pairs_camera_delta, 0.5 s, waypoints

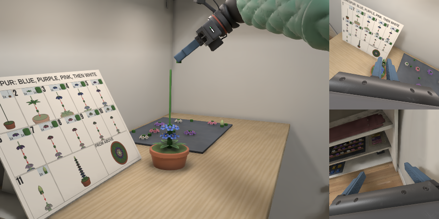R 696 295 1303, -75 45 49, 47 -16 87, 110. L 41 -142 853, -77 61 19, 10 -18 98, 13. Base. Camera 1082, 1 -98 -18

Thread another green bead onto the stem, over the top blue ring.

R: position x=+0 y=+0 z=+0 | L: position x=-22 y=+12 z=+7 grip=-3 | base forward=+0 left=+0 turn_left=+0.0
